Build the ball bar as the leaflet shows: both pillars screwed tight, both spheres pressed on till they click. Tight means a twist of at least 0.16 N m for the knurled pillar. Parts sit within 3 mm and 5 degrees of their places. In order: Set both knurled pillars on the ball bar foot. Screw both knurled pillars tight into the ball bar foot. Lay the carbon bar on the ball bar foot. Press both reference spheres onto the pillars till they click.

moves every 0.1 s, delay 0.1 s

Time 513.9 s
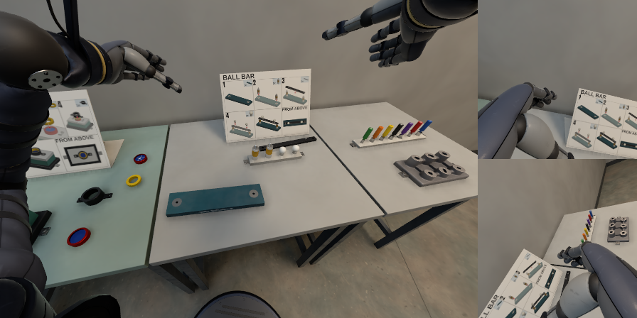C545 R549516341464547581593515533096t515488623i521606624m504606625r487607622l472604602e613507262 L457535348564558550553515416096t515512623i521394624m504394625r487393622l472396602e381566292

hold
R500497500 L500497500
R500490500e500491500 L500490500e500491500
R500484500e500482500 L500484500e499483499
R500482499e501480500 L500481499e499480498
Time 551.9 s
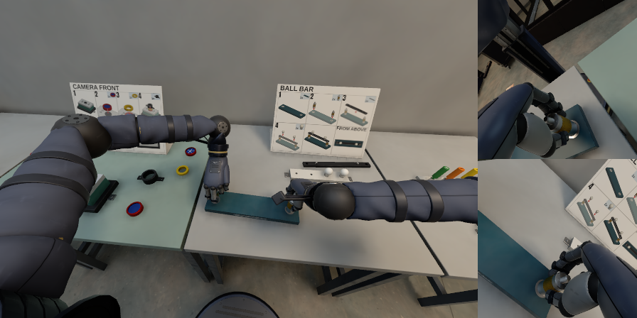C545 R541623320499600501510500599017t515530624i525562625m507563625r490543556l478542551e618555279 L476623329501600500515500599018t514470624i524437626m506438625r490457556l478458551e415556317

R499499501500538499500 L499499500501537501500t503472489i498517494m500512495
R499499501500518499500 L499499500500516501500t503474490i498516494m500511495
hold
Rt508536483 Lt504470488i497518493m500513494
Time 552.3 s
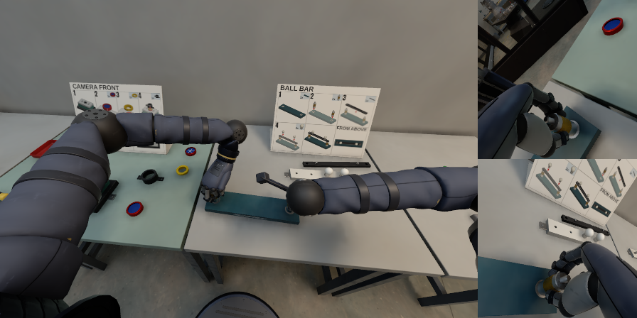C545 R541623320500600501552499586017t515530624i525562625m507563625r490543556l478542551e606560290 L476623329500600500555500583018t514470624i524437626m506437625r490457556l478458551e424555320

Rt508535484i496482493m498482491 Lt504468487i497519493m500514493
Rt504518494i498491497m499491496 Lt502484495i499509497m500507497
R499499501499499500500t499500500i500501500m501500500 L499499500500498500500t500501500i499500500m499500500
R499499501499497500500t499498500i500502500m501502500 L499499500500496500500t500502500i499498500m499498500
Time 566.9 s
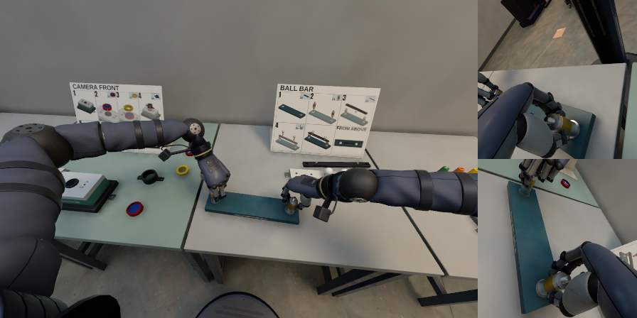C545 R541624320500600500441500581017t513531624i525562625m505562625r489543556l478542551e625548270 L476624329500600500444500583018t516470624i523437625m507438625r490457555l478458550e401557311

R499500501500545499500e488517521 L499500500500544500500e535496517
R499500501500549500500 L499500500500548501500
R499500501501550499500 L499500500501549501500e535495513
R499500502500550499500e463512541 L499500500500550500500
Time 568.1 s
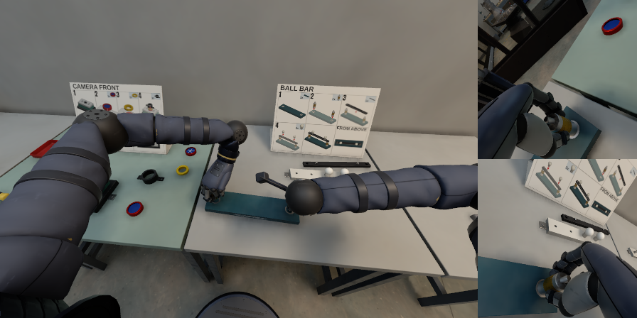C545 R541623320500600501552500585017t515530624i523563626m505562625r489543556l478542551e606559291 L476624328500600499556501583018t515470624i523437625m507438625r490457555l478458550e424555320

R500499501500498499500t501512497i499493498m501495498 L499499500501497500500t500488497i500506499m499506498
R500499501500497500500t500499500i500501500m500501500 L499499500500496499500t500501500i500499500m501500500
R500500501500492500500t500498500i499502500m499502500 L500500500500491499500t501502500i499498500m501498500
R500500501500474500500t500498500i499504500m499503500e519490483 L500500500500473500500t501502500i499496500m501497500e486501496
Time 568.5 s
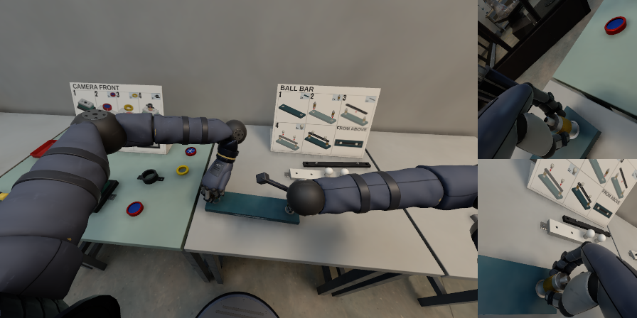C545 R541623320500600501546500589022t515528624i523565626m505564625r489543556l478542551e608558290 L476623328500600500549500587022t515473624i523436625m507436626r490457555l478458550e423555320

R500500501500455500500t500497500i500504500m500504500 L499500500500455500500t501503500i499496500m500496500
R501500499500446499500t500495500i500505500m501506500r500498503l500499501e536484459 L500500500500447500500t501505500i500494500m500494499r500501502l500501501e466505489
R501500499500446500500m501504500r500498506l501498505 L500500500500446500500t500504500i501497500r500502506l501502505
R500500499500451501500t500498500i501502500m501502500r501498506l501498504 L500500500500450499500t500502500r500501505l500502504e462500484
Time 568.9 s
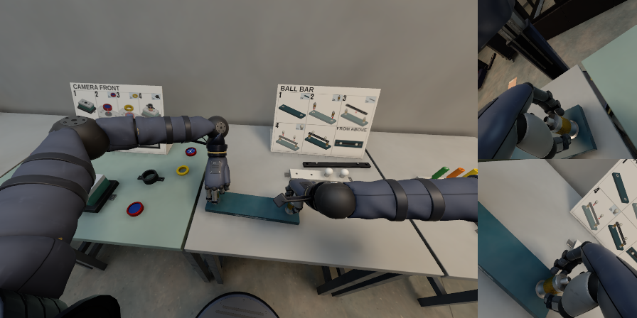C545 R541624320501600500484500599031t515523624i523569626m505569625r490541557l478541551e618554279 L476624329499600500488500599031t516476624i523430625m507431625r490458557l478459551e414557317

R500500499500456501500m501501500r500500503l501499506e512478480 L499500500500456499500r500501507l501502506
R500499500500461501500t500501500r500500502 L500499500500461499500m499500500
R501499501501468501500r500500502l500499504 L500499500500468499500t500499500r500501504l501500504
R501500500500474500500r500500502l500500502e492477505 L500500500500474499500r500500502l500500502
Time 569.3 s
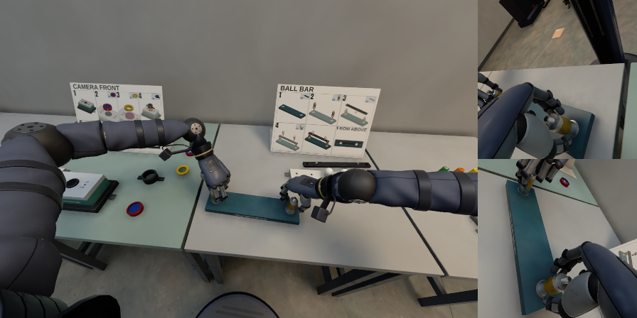C545 R541624320500600500429500570033t515523624i524571626m506570625r490540563l479540558e624545270 L476624329500600500431500573033t515478624i524430625m506429625r490460564l479461558e400556309

R501500501500477500500r500500502l500500501 L500500500500477499500
R500499502500477500500r500500502e499501503 L500500500500477499500e484495488
R500500501500475500500e506523499 L500500500500475500500
R501501499500471500500 L501500499500471500500
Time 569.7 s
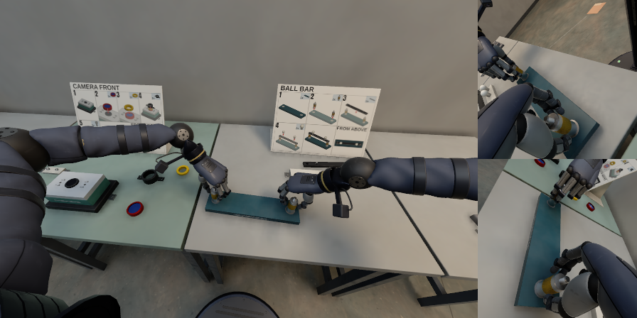C545 R541624320500600500409500541032t515523624i524571626m506570625r490540565l478539559e623539272 L476624329500600500410500543032t516477624i524430625m506429625r490460566l478461559e392555304

R501500499500468500500 L501500499500469500500
R499499499500467501500 L499499500500468500500e488485488
R498500500500469501500 L498500500500469500500
R499500500500470500500 L500500500500471500500
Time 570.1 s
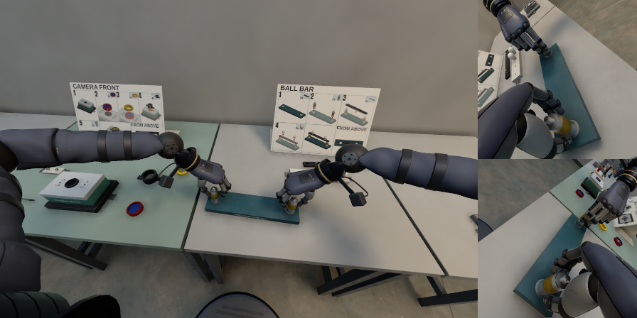C545 R541623320499600500400499495032t515523624i524571626m506570625r490540566l478539559e622549275 L476623329500600500400500497032t516477624i524430625m506429625r490460566l478461559e386550298

R500500500500471500500 L501500499500472500500
R501500500500471500500e484504519 L501500499500471500500e493507494
R500500500500469499500 L500500499500468500500e491525493
R499500500500467499500e488500514 L499500500500466500500e494530495
